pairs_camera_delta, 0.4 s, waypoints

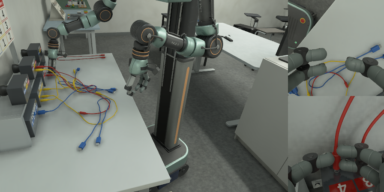R -563 -142 1231, -15 95 27, 31 30 -90, 4, tips 0 -11 130, 12 9 131, -12 11 132. L -32 -12 786, -12 86 50, -54 36 -76, 24, tips 0 21 129, 12 -20 131, -12 -20 130. Base. Camera 580, 5 -85 -53

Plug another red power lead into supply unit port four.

R: position x=-9 y=-1 z=-4 rotation rx=+0.0 ry=-0.1 rz=+0.1 grip=-4 thumb thumb_x=+0 thumb_y=+18 thumb_z=-14 index index_x=+0 index_y=-14 index_z=-9 middle middle_x=+0 middle_y=-17 middle_z=-10 | L: position x=+0 y=+0 z=+0 grip=+1 thumb thumb_x=+0 thumb_y=+1 thumb_z=+0 index index_x=+0 index_y=+0 index_z=+0 middle middle_x=+0 middle_y=+0 middle_z=+0 | base forward=+0 left=+0 turn_left=+0.0
